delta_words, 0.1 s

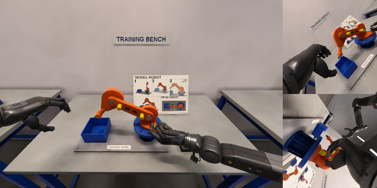R 78 404 344, -42 5 91, -91 2 -42, 31, tips 15 24 124, 23 69 125, 6 70 125, -10 40 66, -22 39 60. L -304 282 271, 18 91 39, -39 43 -82, 60, tips 15 -9 124, 21 -84 125, 5 -84 125, -12 -85 121, -27 -87 109. Base. Head 0 29. Camera 1368, 0 54 84, 100 0 0

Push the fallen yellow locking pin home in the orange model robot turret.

R left 1 up 11 away 1 tipaway 0 open 1t500500500i500500500m500500500r500500500l500500500 L right 0 tipaway 0 close 1t500500500i500500500m500500500r500500500l500501500 B500500500
